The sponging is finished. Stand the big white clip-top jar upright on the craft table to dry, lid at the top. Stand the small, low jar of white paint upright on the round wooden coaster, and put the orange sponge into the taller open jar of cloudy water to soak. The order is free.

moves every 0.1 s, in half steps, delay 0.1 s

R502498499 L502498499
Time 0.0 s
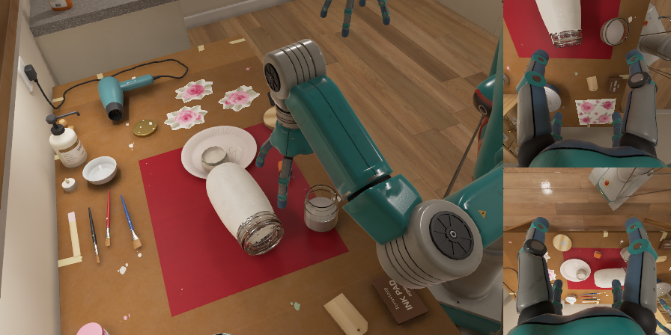C546 R548616477500600500459500409126t500427623i572500623m500572623r428500623e596594520 L507634374500600500542500591126t500573623i573500623m500427623r427500623e544612321

R502500499 L502500499
R502510499e498514501 L502510499e498514501
R500524500e496528502 L502524499e498528501
R500536500e496540505 L500538500e497540499
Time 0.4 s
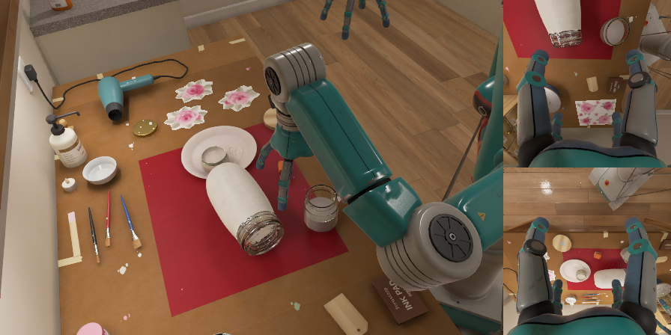C546 R548619477500600500459500409126t500427623i572500623m500572623r428500623e596595520 L507636374500600500541500591126t500573623i573500623m500427623r427500623e544613320

R500544500e495546507 L500544500500500500500e498542496
R502546499e495546507 L502544499e498542496
R502542499e495544507 L502540499e497542499
R502534499e496538505 L502536499e497540499
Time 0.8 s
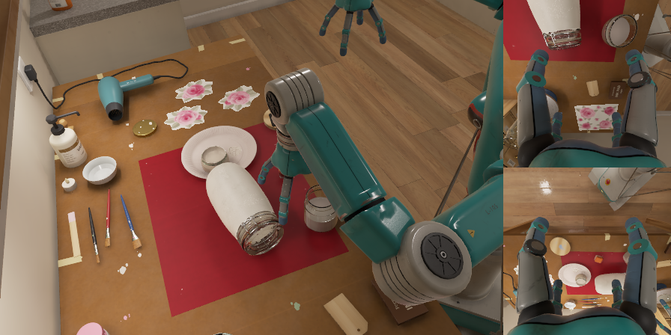C546 R547629477500600500459500409126t500427623i572500623m500572623r428500623e594605522 L507647374500600500541500591126t500573623i573500623m500427623r427500623e544622320

R503538501499500498500e494542506 L502538499e497540499
R503536501e494542506 L502536499e496540500
R500532500e496536505 L500532500e496536500
R502530499e496534505 L502532499e497536499
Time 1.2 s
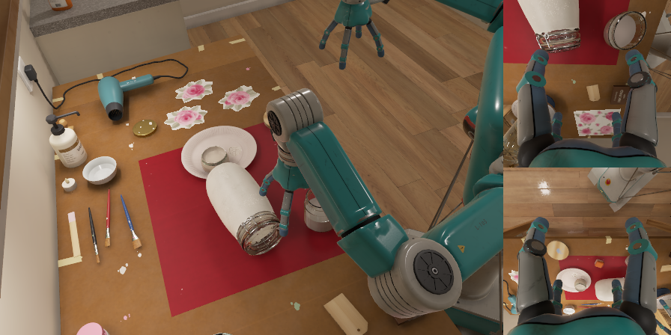C546 R547638477501600499459500409126t500427623i572500623m500572623r428500623e593614523 L507655374500600500542500591126t500573623i573500623m500427623r427500623e543631320

R504534498e494540506 L502534499e497538499
R502534499e494540506 L502534499e496538500
R502534499e494538506 L503534501e497538499
R504534498e494538506 L503534501e497538499
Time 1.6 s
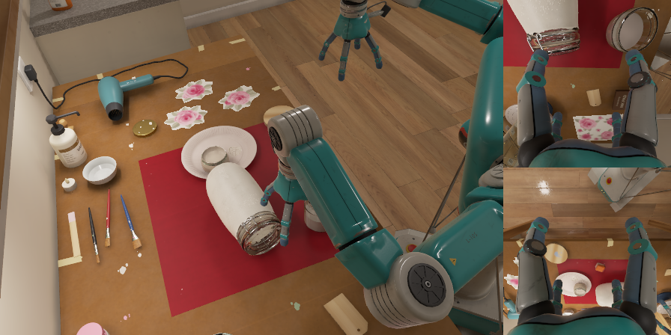C546 R547646477501600499459500409126t500427623i572500623m500572623r428500623e592623524 L507664374500600500541500591126t500573623i573500623m500427623r427500623e542639319

R504534498e494540506 L502534499e496542500
R502528499501500502500e493536504 L502528499e494542501
R504516498e495526503 L504516498e496530502
hold
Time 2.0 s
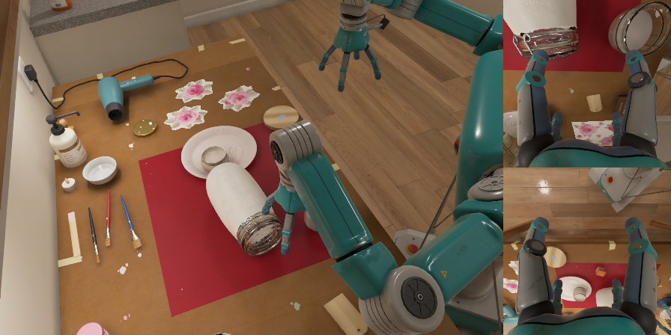C546 R547653477500600500459500409126t500427623i572500623m500572623r428500623e591631525 L507671375500600500541500591126t500573623i573500623m500427623r427500623e541648319

hold
R502496499
L502500499
hold
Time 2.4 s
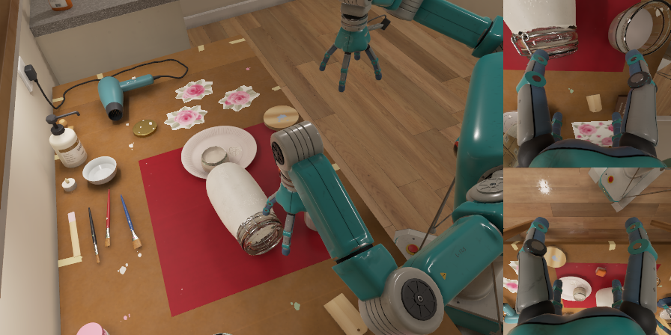C546 R548653477500600500459500409126t500427623i572500623m500572623r428500623e590632525 L507671374500600500541500591126t500573623i573500623m500427623r427500623e541650319

L501498502t500496500i496500500m500504500r504500500
R505498502 L501496515t500488500i488500500m500512500r512500500
R512498505e509492513 L500492534500496500500t500488500i488500500m500512500r512500500e484494525
R519498510e518482522 L496492561501490502500t500490500i489500500m500511500r511500500e473486542
R524496515e524478528 L494494582501486502500t500493500i489500500m500511500r511500500e468480558
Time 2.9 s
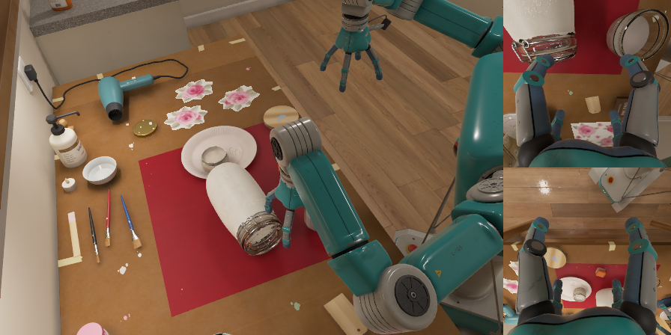C546 R548654477500600500459500409126t500427623i572500623m500572623r428500623e591631526 L507671378501600500540500591113t500563623i563500624m500437624r437500624e539649322

R531498520e529478532 L493498597500484500500t500495500i490500500m500510500r510500500e463472570
R537498523e534478538 L492498604500482500500t500495500i496500500m500504500r504500500e467466579
R541496526e537478539 L492498608500480500500t500495500i496500500m500504500r504500500e474462582
R542496527e540478537 L492498608501480502500t500502500i495500500m500505500r505500500e478458586
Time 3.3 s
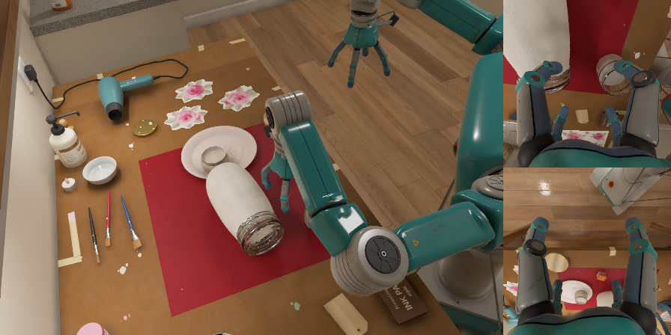C546 R555654481500600500459500409126t500427623i572500623m500572623r428500623e598626533 L505670398500600500529500596094t500555624i552500623m500447623r448500623e531643337

R540498528e542478536 L492500608501480502500t500492500i480500498m500520498r520500498e483468591
R539500527e543480534 L493506606503482501500t500497500i499500500m500501500r501500500e482486594
R538498525e543480529 L493522601503482501500t500488499i489500499m500511499r511500499
R536498521e536488526 L494540591501482502500t500501499i510500500m500490500r490500500
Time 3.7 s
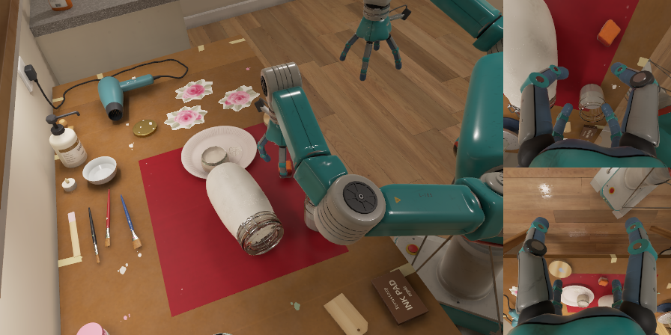C546 R563654487500600500459500409126t500427623i572500623m500572623r428500623e607621541 L503671422500600500514500599078t500550624i541500623m500459623r459500623e527637357

R533496519 L496560573501482502500i507500500m500493500r493500500
R527496517 L497572549500484500500t500505500
R519496510 L499562523500490500500
R513498507 L500542509
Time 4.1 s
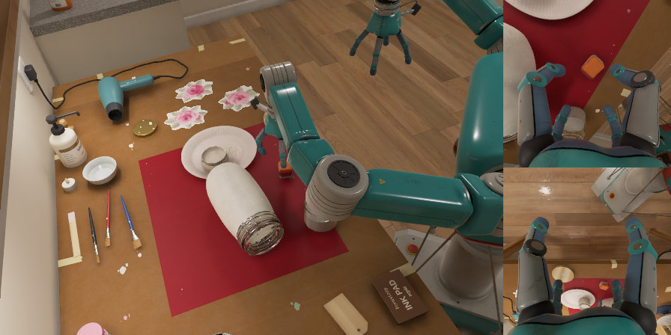C546 R570654492500600500459500409126t500427623i572500623m500572623r428500623e613620547 L501684439500600500501500600086t500550623i549500623m500451623r451500623e524642371

L503520501
hold
hold
hold
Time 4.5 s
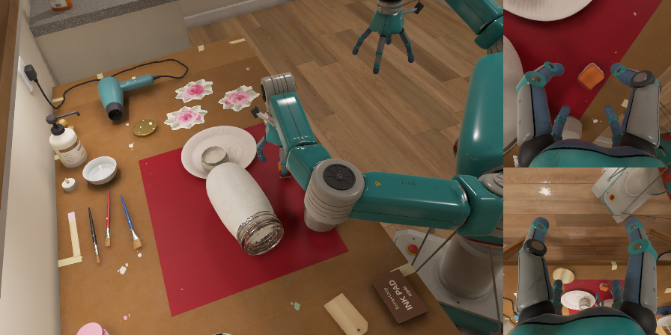C546 R572654493500600500459500409126t500427623i572500623m500572623r428500623e615620548 L501690440500600500499500600088t500551623i550500623m500450623r450500623e523645372

hold
R502496499
R502494499 L502496499
L504494498
hold
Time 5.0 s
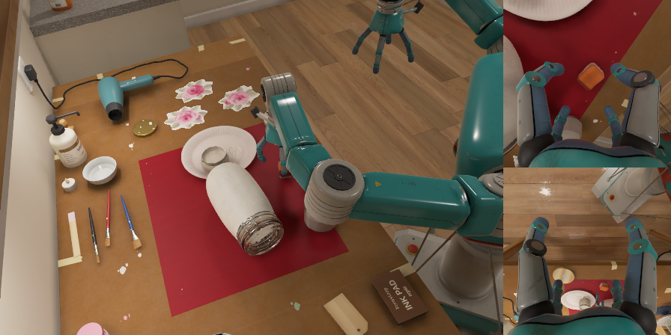C546 R572653493500600500459500409126t500427623i572500623m500572623r428500623e615620548 L501690440500600500500500600088t500551623i550500623m500450623r450500623e523645371

L502496499
hold
L500500500t500495500i496500500m500504500r504500500
L502508504t500487500i488500500m500512500r512500500
L506518506500504500500
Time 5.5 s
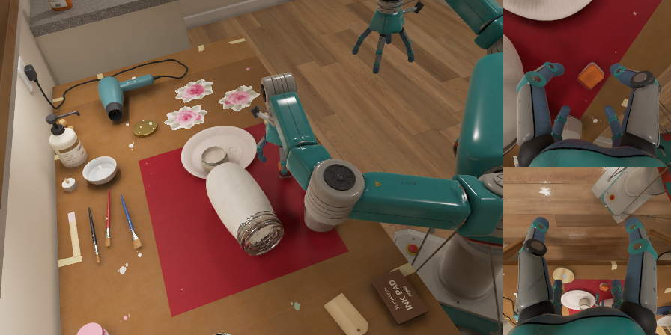C546 R572653493500600500459500409126t500427623i572500623m500572623r428500623e615620547 L501690440500600500500500600084t500549623i549500623m500451623r451500623e523645371

L506532508500506500500t500489500i488500500m500512500r512500500
L504542507500506500500t500488500i488500500m500512500r512500500
L502534504t500488500i488500500m500512500r512500500
L500522500t500488500i487500500m500513500r513500500
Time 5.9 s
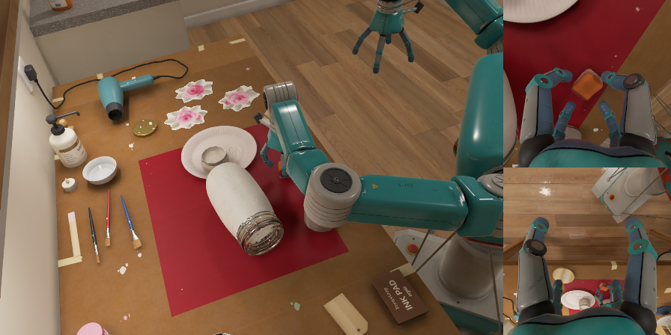C546 R572653493500600500459500409126t500427623i572500623m500572623r428500623e615620547 L502698441500600500503500600055t500533623i535500623m500465623r465500623e523649372

L502508499t500488500i487500500m500513500r513500500
Lt500489500i487500500m500513500r513500500
Lt500496499i494500498m500507498r506500498
Lt500490496i486500494m500516494r514500494
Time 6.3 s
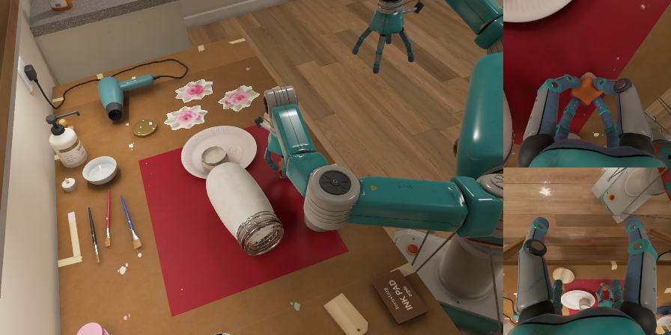C546 R572653493500600500459500409126t500427623i572500623m500572623r428500623e615620547 L502700441500600500503500600031t500521624i521500624m500477624r478500624e523650372

Lt500484492i479500489m500523488r521500489
hold
Lm500517491
Lt500491496i487500493
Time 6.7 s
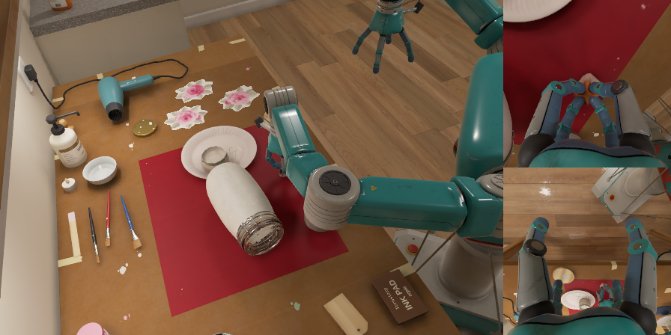C546 R572653493500600500459500409126t500427623i572500623m500572623r428500623e615620547 L502700441500600500503500600014t500514621i512500620m500486621r487500620e523650372

Lm500514493r513500493
hold
L502494499r513500493
L501484497t500491495m500515492
L503468494
L508446485t500491496i488500494m500514493
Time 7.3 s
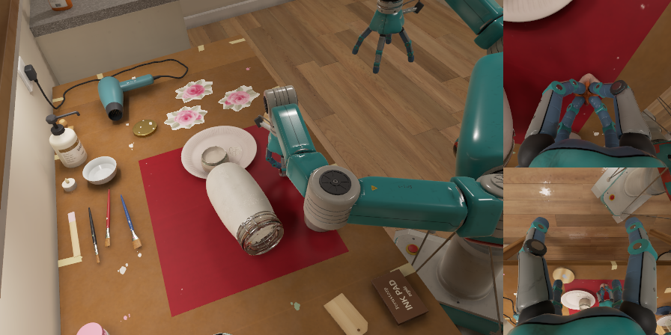C546 R572653493500600500459500409126t500427623i572500623m500572623r428500623e615620547 L502699441500600500503500600014t500513621i512500620m500486621r487500620e523650372

L513430473r512500494
L521426455500498500500t500492496
L528428438
L534438423500498500500t500493497i490500495m500512495r511500495
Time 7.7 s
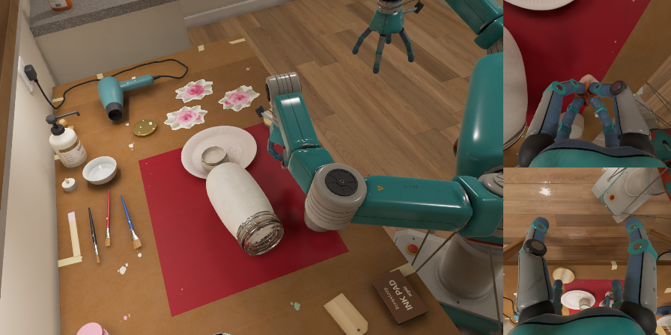C546 R572653493500600500459500409126t500427623i572500623m500572623r428500623e615620547 L505686435500600500503500600014t500513621i512500621m500486621r487500621e524643366

L537446417500498500500i491500495m500511495r510500495
L539456411500496500500t500494498i492500496m500510496r509500496
L541462410t500494498i493500497m500509496r508500496e533478412
L541472412499498498500t500495498i494500498m500508497r507500497
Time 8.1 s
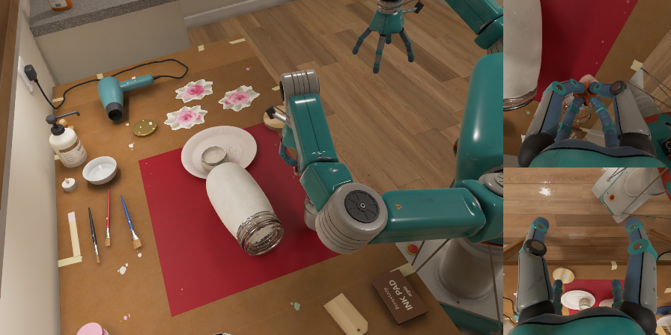C546 R572653493500600500459500409126t500427623i572500623m500572623r428500623e615620547 L512674418499600501501499600015t500514622i513500621m500486622r487500621e528638349

R504498498 L539480420499498498500t500496498i495500498m500506497r505500498
L528496442t500497499i496500499m500505499r504500499
L517504464t500498499i497500499m500504499r503500499
L509504484t500498499i498500499m500503499r502500499
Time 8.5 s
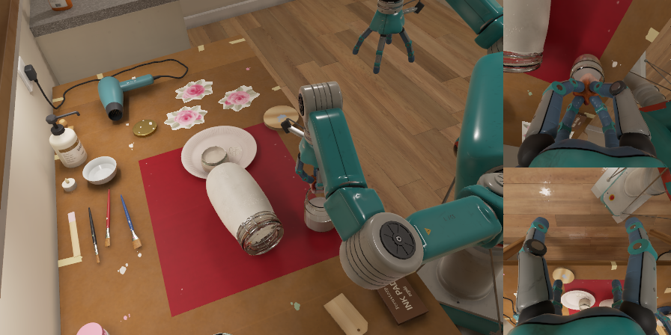C546 R572653493500600500459500409126t500427623i572500623m500572623r428500623e615620548 L520671401500600501499499600017t500515623i514500622m500484623r485500623e536636332

Lt500498499i498500499
Li498500499m500503498r502500499
Lt500498499i498500499m500504499
L502498499m500503499
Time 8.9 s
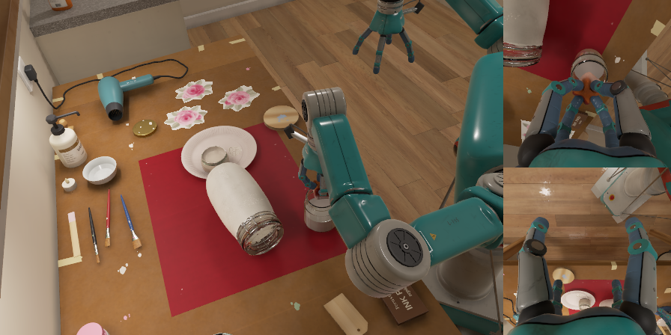C546 R572653493500600500459500409126t500427623i572500623m500572623r428500623e615620548 L521672399500600500499500600021t500516623i517500623m500482624r483500624e537636330

L503506501i498500499r503500499
L505514502
L505518502t500497499
L504520500
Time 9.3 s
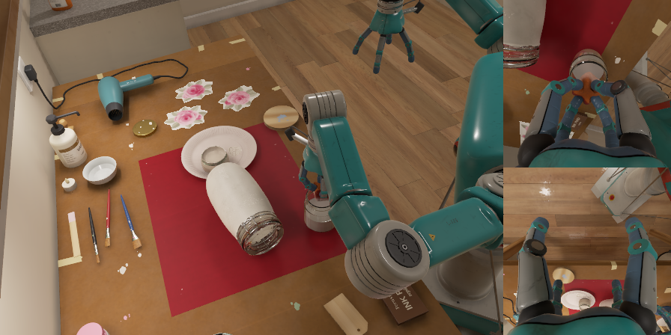C546 R572653493500600500459500409126t500427623i572500623m500572623r428500623e615620548 L522674399500600500499500600023t500517623i518500624m500481624r482500624e537636330

L504516500
L503512501
Lr503500499
hold
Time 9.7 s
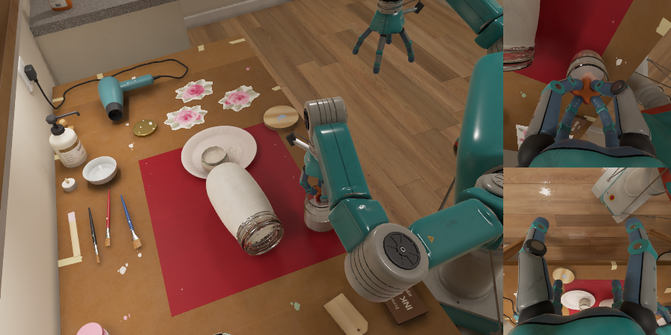C546 R572653493500600500459500409126t500427623i572500623m500572623r428500623e615620548 L522678400500600500499500600023t500517624i518500624m500481624r482500624e537638330

Lt500497499
hold
Lr503500499
Lt500502500i502500500m500500499r499500499
Lt500510500i509500500m500492499r491500499
Lt500514499i514500499m500487499r487500499
Lt500513499i513500499m500488499r487500499
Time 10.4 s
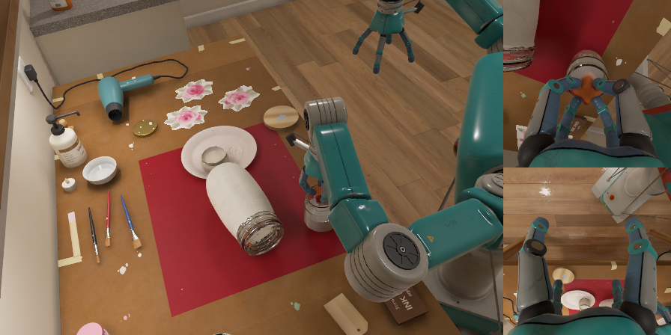C546 R572653493500600500459500409126t500427623i572500623m500572623r428500623e615620548 L522678400500600500499500600033t500523624i522500624m500477624r478500624e537638330

hold
Lt500503500i504500500r496500500
Lm500499500
hold
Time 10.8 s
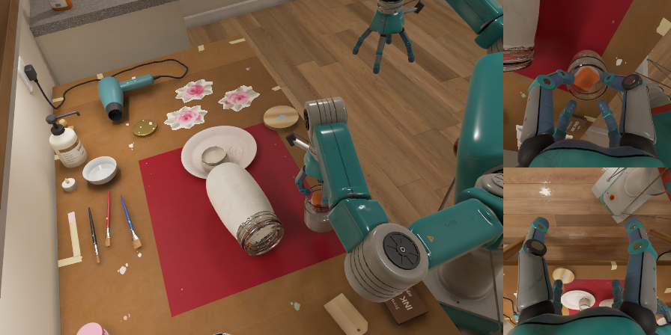C546 R572653493500600500459500409126t500427623i572500623m500572623r428500623e615620548 L522678400500600500499500600053t500533623i533500623m500467623r467500623e537638330

hold
hold
hold
hold
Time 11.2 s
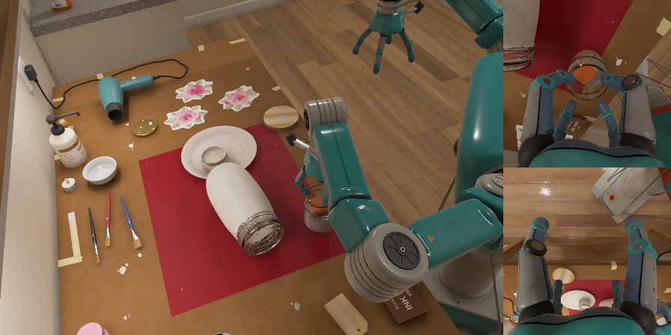C546 R572653493500600500459500409126t500427623i572500623m500572623r428500623e615620548 L522678400500600500499500600052t500533623i533500623m500467623r467500623e537638330

hold
hold
hold
hold
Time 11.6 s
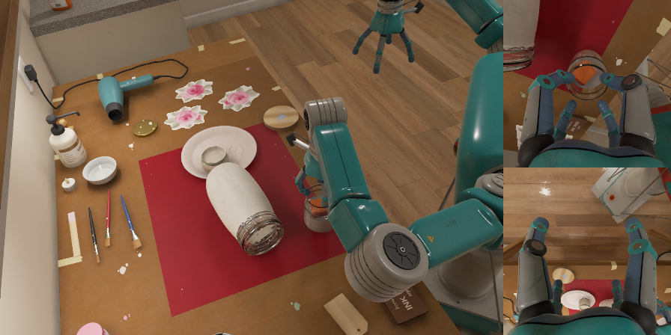C546 R572653493500600500459500409126t500427623i572500623m500572623r428500623e615620548 L522678400500600500499500600052t500533623i533500623m500467623r467500623e537638330

hold
hold
hold
hold
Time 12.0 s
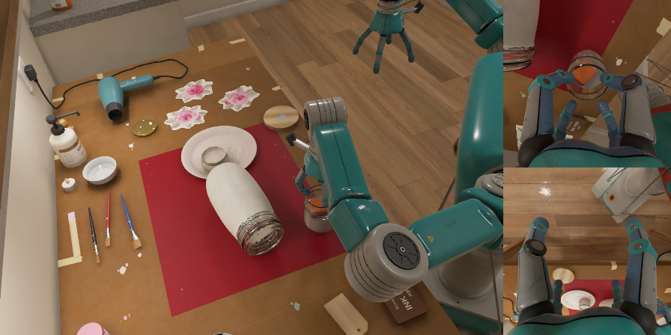C546 R572653493500600500459500409126t500427623i572500623m500572623r428500623e615620548 L522678400500600500499500600052t500533623i533500623m500467623r467500623e537638330

hold
hold
hold
hold
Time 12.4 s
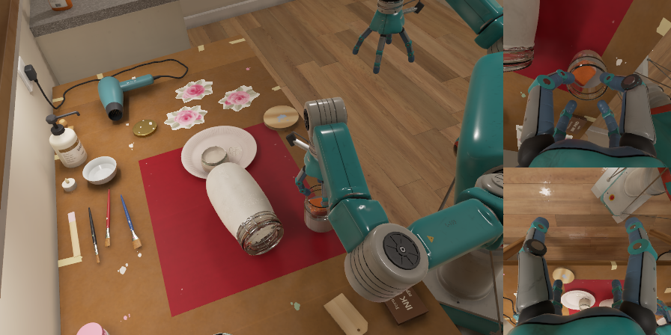C546 R572653493500600500459500409126t500427623i572500623m500572623r428500623e615620548 L522678400500600500499500600052t500533623i533500623m500467623r467500623e537638330

hold
hold
hold
hold
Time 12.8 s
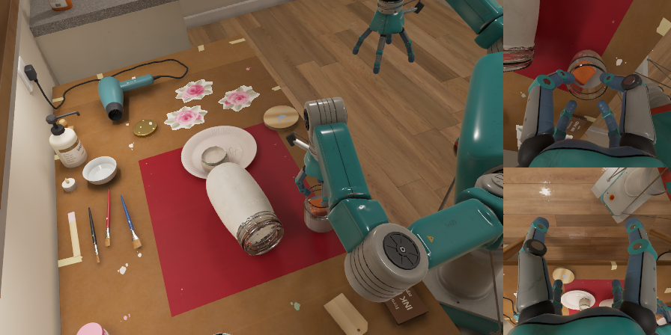C546 R572653493500600500459500409126t500427623i572500623m500572623r428500623e615620548 L522678400500600500499500600052t500533623i533500623m500467623r467500623e537638330

hold
hold
hold
hold
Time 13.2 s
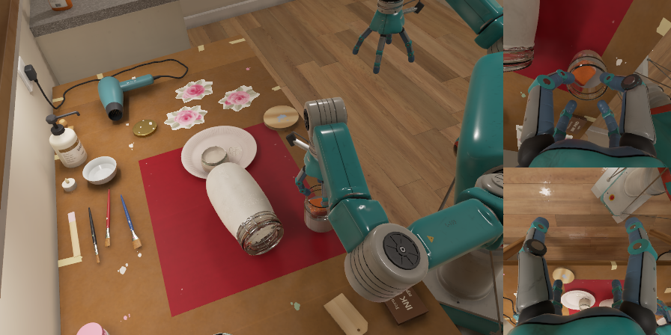C546 R572653493500600500459500409126t500427623i572500623m500572623r428500623e615620548 L522678400500600500499500600052t500533623i533500623m500467623r467500623e537638330

hold
hold
hold
hold
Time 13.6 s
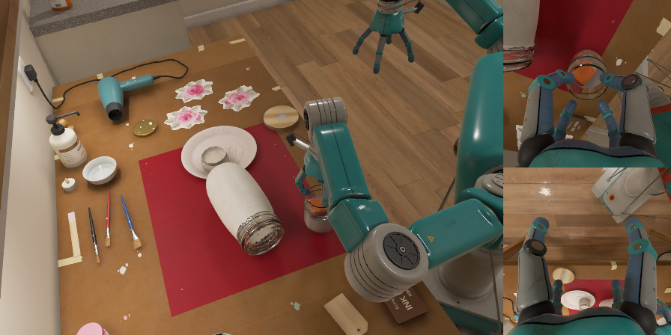C546 R572653493500600500459500409126t500427623i572500623m500572623r428500623e615620548 L522678400500600500499500600052t500533623i533500623m500467623r467500623e537638330

hold
hold
hold
hold
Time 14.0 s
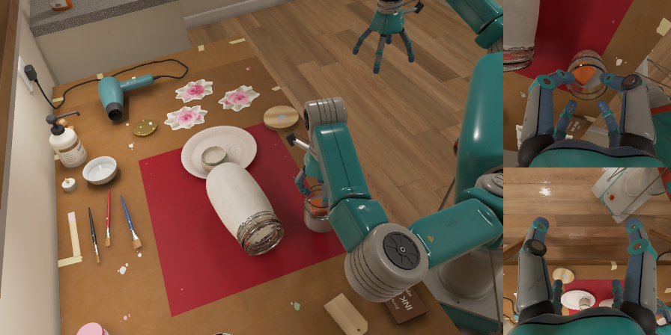C546 R572653493500600500459500409126t500427623i572500623m500572623r428500623e615620548 L522678400500600500499500600052t500533623i533500623m500467623r467500623e537638330

hold
hold
hold
hold
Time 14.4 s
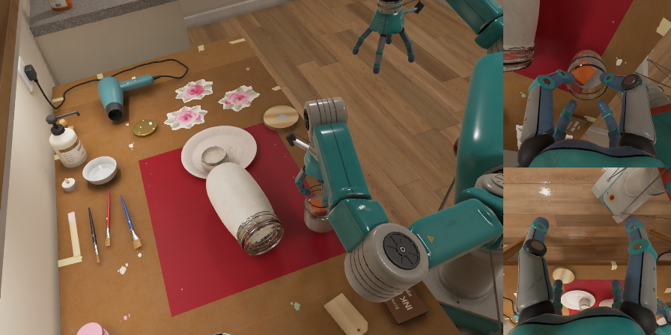C546 R572653493500600500459500409126t500427623i572500623m500572623r428500623e615620548 L522678400500600500499500600052t500533623i533500623m500467623r467500623e537638330

hold
hold
hold
hold
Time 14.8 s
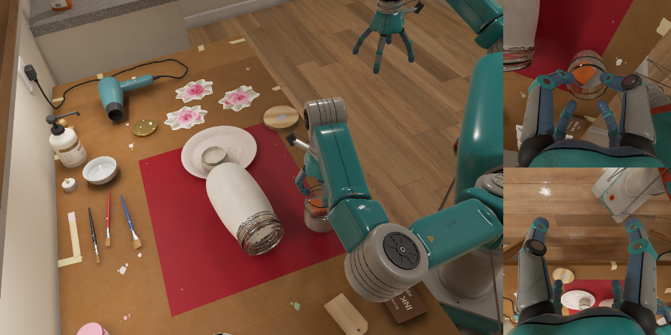C546 R572653493500600500459500409126t500427623i572500623m500572623r428500623e615620548 L522678400500600500499500600052t500533623i533500623m500467623r467500623e537638330

hold
hold
hold
hold
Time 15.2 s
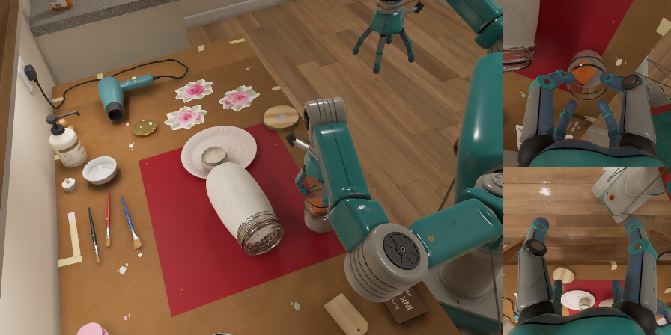C546 R572653493500600500459500409126t500427623i572500623m500572623r428500623e615620548 L522678400500600500499500600052t500533623i533500623m500467623r467500623e537638330

hold
hold
hold
hold
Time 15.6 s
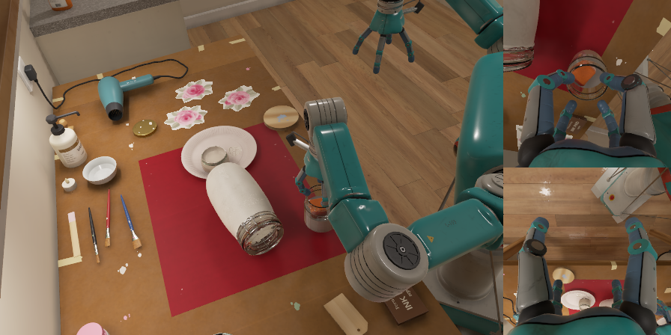C546 R572653493500600500459500409126t500427623i572500623m500572623r428500623e615620548 L522678400500600500499500600052t500533623i533500623m500467623r467500623e537638330

hold
hold
hold
hold
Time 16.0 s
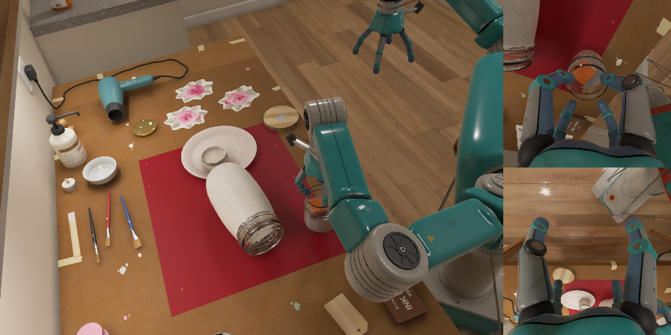C546 R572653493500600500459500409126t500427623i572500623m500572623r428500623e615620548 L522678400500600500499500600052t500533623i533500623m500467623r467500623e537638330

hold
hold
hold
hold
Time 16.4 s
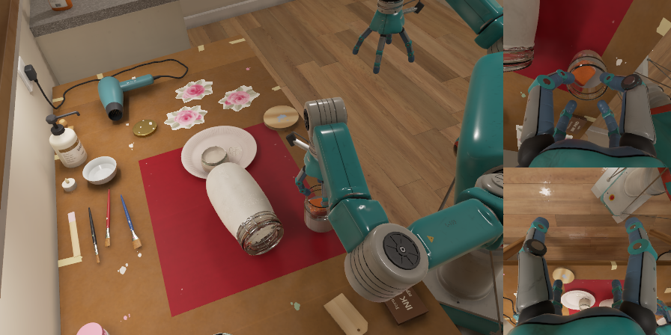C546 R572653493500600500459500409126t500427623i572500623m500572623r428500623e615620548 L522678400500600500499500600052t500533623i533500623m500467623r467500623e537638330

hold
hold
hold
hold
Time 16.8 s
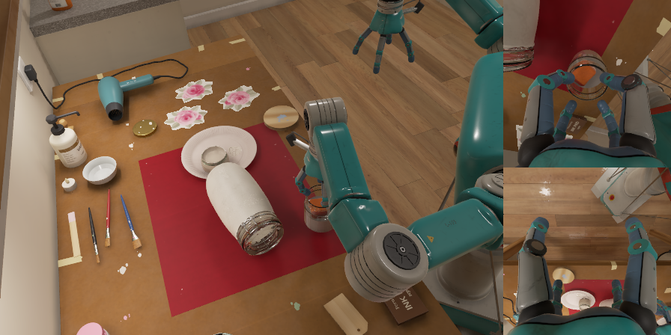C546 R572653493500600500459500409126t500427623i572500623m500572623r428500623e615620548 L522678400500600500499500600052t500533623i533500623m500467623r467500623e537638330

hold
hold
hold
hold
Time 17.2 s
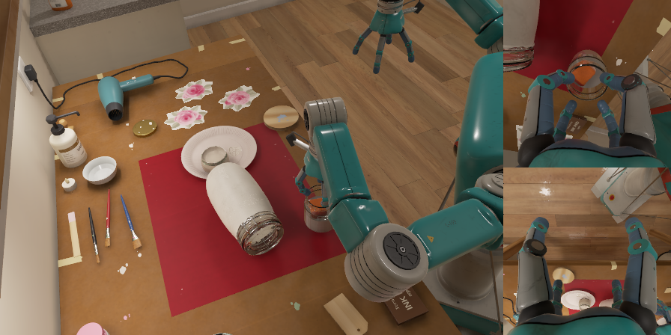C546 R572653493500600500459500409126t500427623i572500623m500572623r428500623e615620548 L522678400500600500499500600052t500533623i533500623m500467623r467500623e537638330

hold
hold
hold
hold
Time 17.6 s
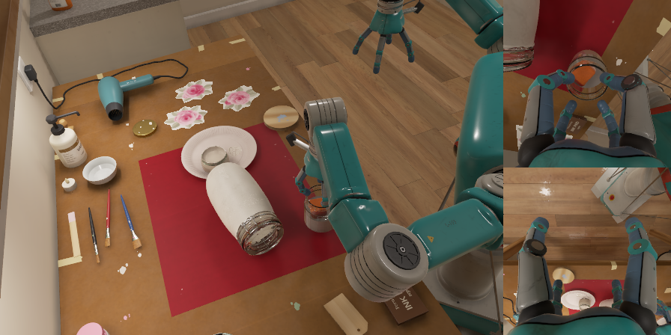C546 R572653493500600500459500409126t500427623i572500623m500572623r428500623e615620548 L522678400500600500499500600052t500533623i533500623m500467623r467500623e537638330

hold
hold
hold
hold
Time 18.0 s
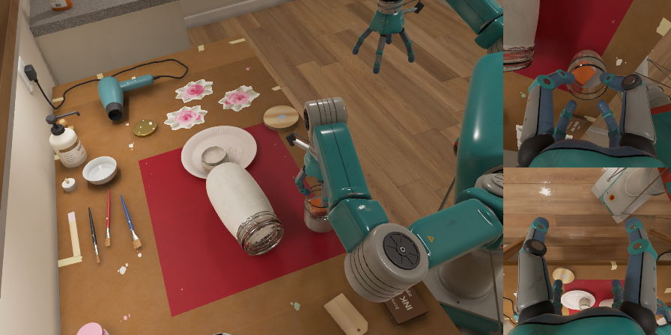C546 R572653493500600500459500409126t500427623i572500623m500572623r428500623e615620548 L522678400500600500499500600052t500533623i533500623m500467623r467500623e537638330

hold
hold
hold
hold
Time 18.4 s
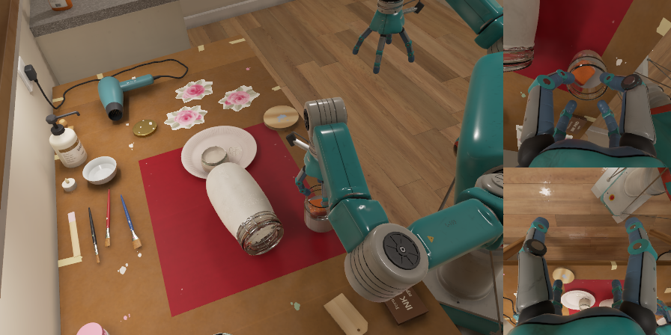C546 R572653493500600500459500409126t500427623i572500623m500572623r428500623e615620548 L522678400500600500499500600052t500533623i533500623m500467623r467500623e537638330

hold
hold
hold
hold
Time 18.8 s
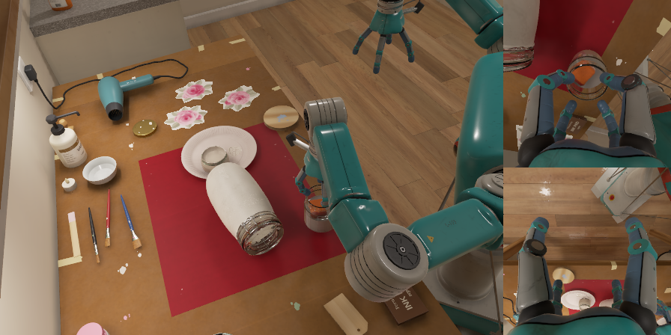C546 R572653493500600500459500409126t500427623i572500623m500572623r428500623e615620548 L522678400500600500499500600052t500533623i533500623m500467623r467500623e537638330

hold
hold
hold
hold
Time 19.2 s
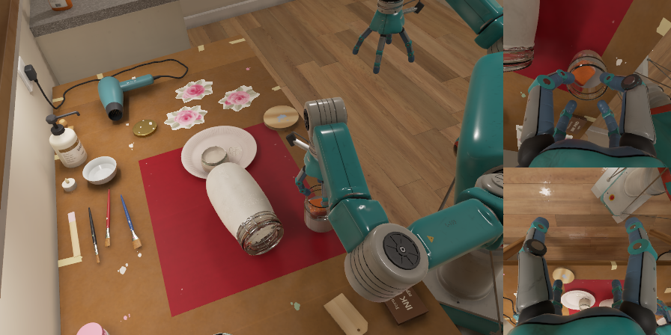C546 R572653493500600500459500409126t500427623i572500623m500572623r428500623e615620548 L522678400500600500499500600052t500533623i533500623m500467623r467500623e537638330

Lt500511500i508500501m500496500r503500500
Lt500513501
Lt500513501i508500501
Lt500513500i508500501
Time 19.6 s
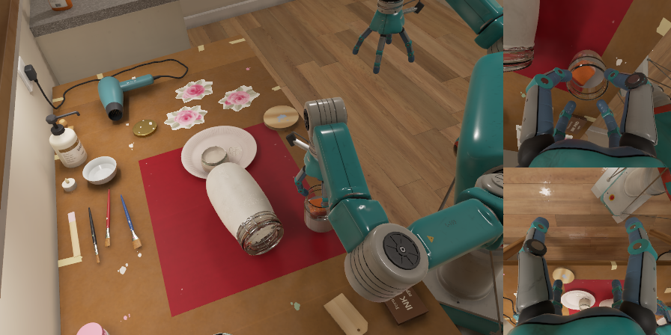C546 R572653493500600500459500409126t500427623i572500623m500572623r428500623e615620548 L522678400500600500499500600065t500543624i538500624m500464623r470500623e537638330

Lt500513499i508500500
Lt500511499i508500500
Lt500508499i509500500
Lt500506500i508500500
